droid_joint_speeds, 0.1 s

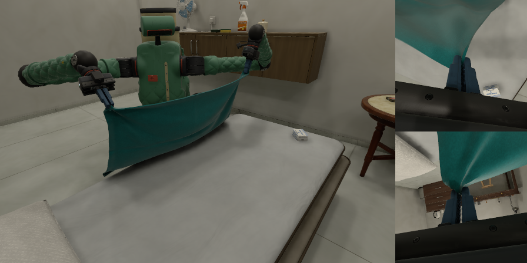R joints 95 44 -81 102 74 -50 26, 906 -80 375, 63 52 -58, -63 78 0, 5. L joints 102 109 -68 134 117 -96 73, 387 527 372, 23 -25 -94, -63 70 -34, 3. Torso joints 173. Camera 1639 200 614, -90 3 -44, 4 100 -2

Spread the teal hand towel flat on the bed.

[-0.07, -0.17, -0.04, -0.19, -0.10, 0.02, 0.02, 1.00, -0.11, 0.00, -0.15, -0.13, -0.17, 0.14, -0.20, 0.99, 0.002]
